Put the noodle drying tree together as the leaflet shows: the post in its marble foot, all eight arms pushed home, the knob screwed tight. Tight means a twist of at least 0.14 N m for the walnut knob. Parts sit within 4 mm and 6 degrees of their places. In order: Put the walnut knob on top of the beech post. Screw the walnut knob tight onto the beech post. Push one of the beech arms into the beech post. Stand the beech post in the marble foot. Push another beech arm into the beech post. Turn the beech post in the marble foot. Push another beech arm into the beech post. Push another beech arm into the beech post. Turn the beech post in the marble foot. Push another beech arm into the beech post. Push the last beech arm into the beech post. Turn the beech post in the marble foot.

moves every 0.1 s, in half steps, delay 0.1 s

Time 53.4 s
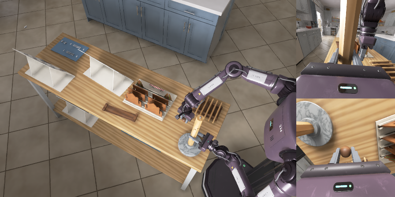C557 R555853433499600501429499571034e614745456 L560832400419498559559500581038e625809289

hold
hold
hold
L502528498
L500530498
L501530496
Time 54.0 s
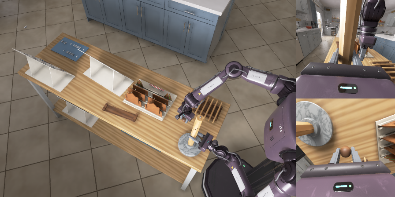C557 R555853433500600501429499571034e614745456 L560832400419498559559500581037e625810289

L501528496
hold
L503526496
hold
L503524496
L501516496e492498498
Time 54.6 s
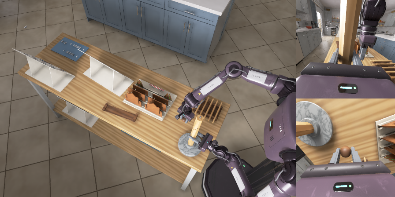C557 R555853433500600501429499571034e614745456 L560833400419498559559500581038e625810289

L501508496
L501500496
L503492495
L503486495
L503482496
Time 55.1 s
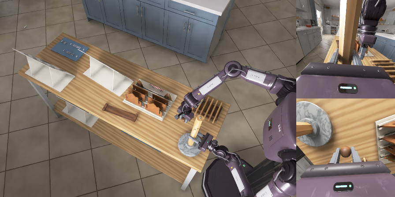C557 R554853434500600500429499571034e614744457 L560833400419501559559500581038e624809288

L503482496
hold
hold
L500496498
hold
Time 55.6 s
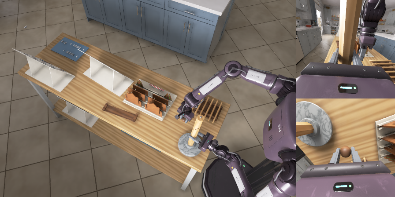C557 R554853434500600501429499571034e614744457 L560831399419501559559500581038e624809287

L502494498
L502492498
R504498499 L502490498
L500494500
L500496500
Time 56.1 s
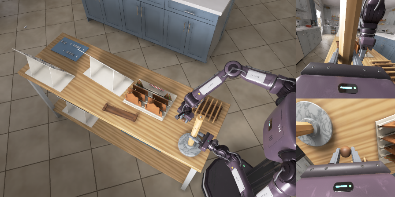C557 R555853433500600501429499571034e614744457 L560830399419501559559500581038e624809287

hold
hold
hold
L502504498
L500510500
L502514500
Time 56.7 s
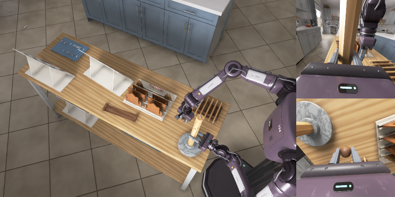C557 R555853433500600501429499571034e614744457 L560831400419501559559500581038e624809288

L502514498
L502512498
L500510498
hold
hold
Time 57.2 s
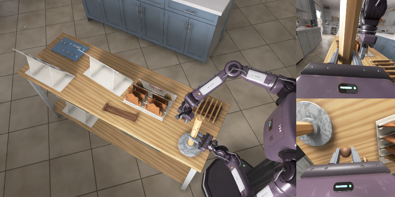C557 R555853433499600501429499571034e614744457 L560833400419500559559500581038e625809289

hold
R500476498500492500500
R500450498500482500500
R502426498500474500500 L502510498
R506410499498468498500e509436506
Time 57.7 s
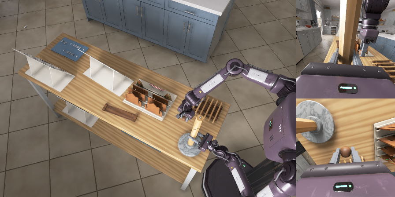C557 R555844433499600501421499562034e616738459 L560833400419500559559500581038e625810289

R506402499498466498500
R504404499500466500500
R502406498500466500500
R500404498500466498500
R498404500500466498500e512442482
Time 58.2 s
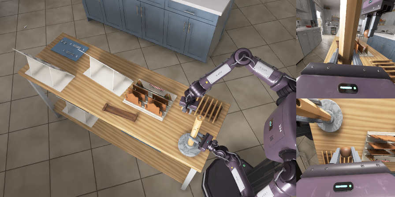C557 R555817433500600500405500532034e620720460 L560833400419500559559500581038e625809289

R496406499500466500500
R500406500500466500500
R503404496500466498500
R502406492500466498500
R501410484500466500500
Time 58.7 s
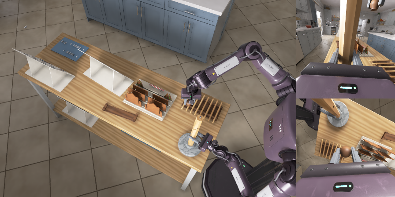C557 R555790433500600500400500499034e625706455 L560833400419500559559500581038e625810289

R506416471500468500500e512452462
R510420459500466500500e516446452
R516424452500466500500e518446449
R519428447500466500500
R520434443500466500500
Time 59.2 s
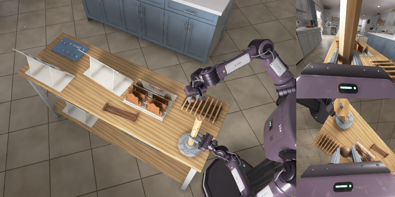C557 R558768421500600500406500467034e631691444 L560833400419500559559500581038e625809289

R518442438500466500500e517466446
R519464434500466500500
R522486433500466500500
R519502434500470500500
R518510442500474500500
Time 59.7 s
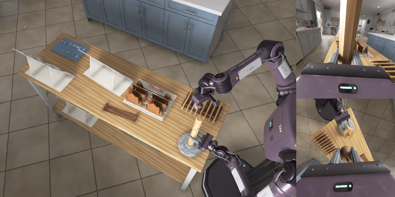C557 R563760403500600500421500439034e634685434 L560833400419500559559500581038e625810289

R513510454500478500500
R511506467498484500500
R507504485
hold
R502500500500500500500
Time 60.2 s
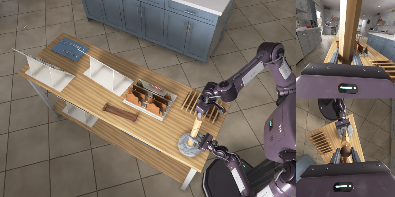C557 R565762395500600500429500430034e633686432 L560833400419500559559500581038e625810289

hold
R502498500500496500500
R500498502500480500500
R500502502500458500500
R500502500500436500500
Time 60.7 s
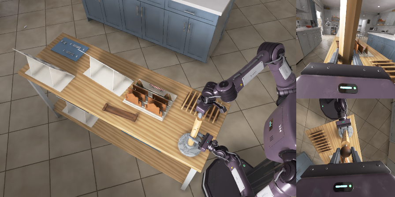C557 R565762396500600500442500419034e634685431 L560833400419500559559500581038e625810289

R502502500500420500500
R502500500500414500500e518482483
R502500500500412502500
R502500500500412502500e510492490
R502500500500412500500e501502496
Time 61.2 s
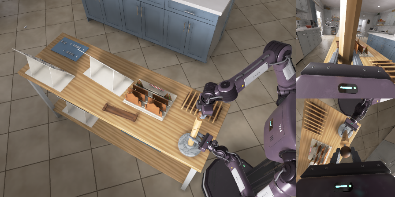C557 R565762395500600500520500402034e638681428 L560833400419500559559500581038e625809289

R500500502500412500500e496504499
R500498502500412500500e496502497
R502498500500412500500e498500498
R502498500500412500500e496502497
R500500500500410500500e496502499
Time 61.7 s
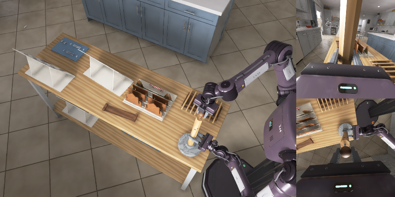C557 R564762396500600500587500451034e638681428 L560833400419500559559500581038e625810289

R500500500500410500500e496500497
R502500500500412500500e498500498
R502500500500414500500e498502498
R502498502500420500500e499502496
R502498502500428498500
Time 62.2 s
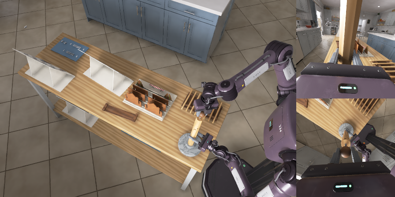C557 R564762396500600500595500531034e639681428 L560833400419500559559500581038e625810289

R502498500500444500500
R500498500500460500500
R502500500500478500500
hold
hold
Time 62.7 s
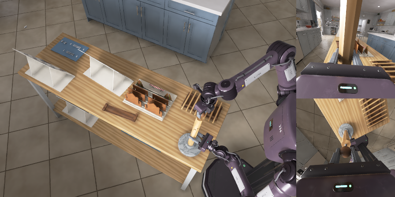C557 R564762396500600500580500560034e640680426 L560833400419500559559500581038e625810289

hold
hold
hold
R500500500
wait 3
R502508502
R501518506
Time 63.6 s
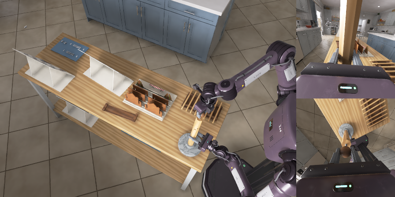C557 R564763396500600500580500560034e640680426 L560833400419500559559500581038e625810289

R501524506
R501522504
R502512502
hold
hold
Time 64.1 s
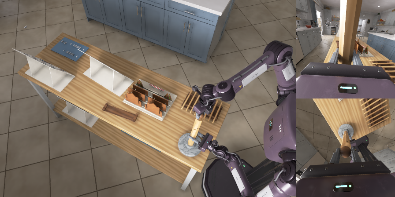C557 R564768397500600500580500560034e638681428 L560833400419500559559500581038e625810289

R504500501
R506500501
R504502503
R500504502
R500506502
R502506500
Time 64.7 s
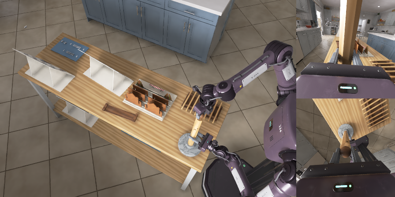C557 R564768397500600500580500560034e638681428 L560833400419500559559500581038e625810289

hold
R502500500
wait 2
R502500502
R502502502
R502504500
R502504500
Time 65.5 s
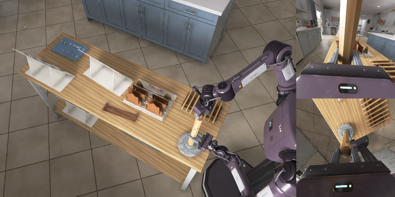C557 R564770397500600500580500560034e638682429 L560833400419500559559500581038e625810289

R502502500
hold
hold
R502502500
hold
R502504500
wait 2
R502506502500520500504
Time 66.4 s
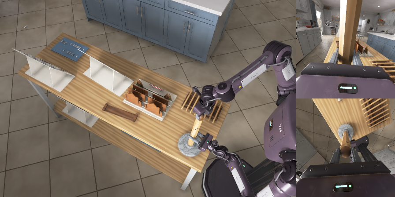C557 R564770397500600500580500560033e638682428 L560833400419500559559500581038e625810289

R502506502500542500500
R502506502500560500500
R502506502500576500500
R502506500500582500500
R502506500500584500500
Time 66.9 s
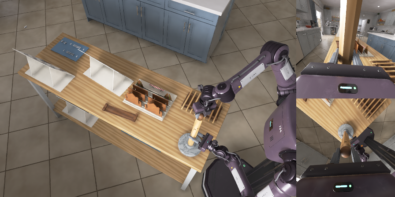C557 R564770397500600500599500512033e635684432 L560833400419500559559500581038e624810289

R502506500500584502500
R504508501500584502500
R504506501500584500500
R502506498500584498500
R502506498500584500500
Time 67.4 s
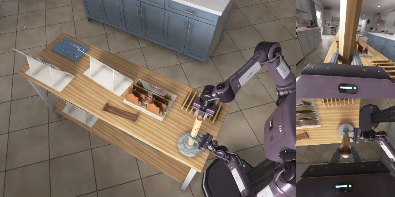C557 R565770397500600500578500438033e631689436 L560833400419500559559500581038e624810289

R502506500500584500500
R504506501498584500500e491510506
R504506501498584500500e498500500
R504506499500584500500e496502499
R502506498500582500500e495504497
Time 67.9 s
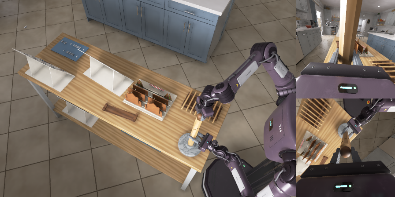C557 R565770397499600500510500400033e629691438 L560833400419500559559500581038e625810289

R500506500500576498500e495504497
R500506500500568498500
R502506500500554500500e496504499
R502506500500538500500e503498496
R502506500500520500500
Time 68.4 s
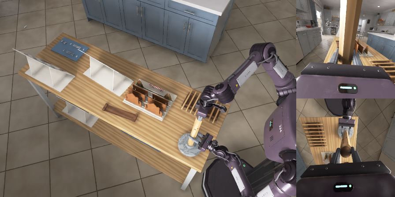C557 R565770396499600500450500413033e629690437 L560833400419500559559500581038e625810289

hold
hold
R502506500500522500500
R502506500500548500500e498502500
R502506500500570500500e498502498
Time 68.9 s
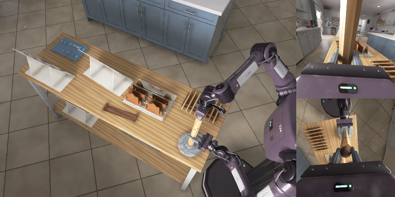C557 R565770396499600500436499423033e629691437 L560833400419500559559500581038e625809289

R502506500500584500500e496502497
R500506502498592500500e494504499
R498506502498594500500e496504499
R500506502500592500500
R500506502500592500500e494508501
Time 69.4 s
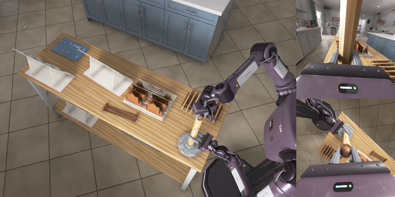C557 R564770396499600500400499494033e628691438 L560833400419500559559500581038e625810289

R500506502500594500500e498500498
R500506502500594500500e496504499
R500506502500594500500e496504499
R500506502498594500500e496504499
R500506502498594500500e498502502
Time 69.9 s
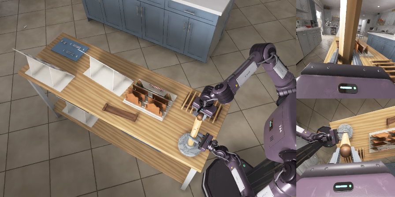C557 R564770396499600500433499574033e628691437 L560833400419500559559500581038e625810289

R502506502500592500500e498502500
R502506502500586500500e496504501
R502506502500576500500
R502506502500560500500
R502508502500542500500
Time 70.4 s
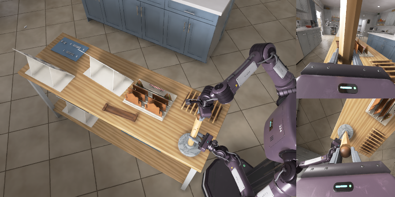C557 R564770397499600501505500600033e627692438 L560833400419500559559500581038e625809289

R500508500500522500500
hold
R502508500500502500500
hold
hold
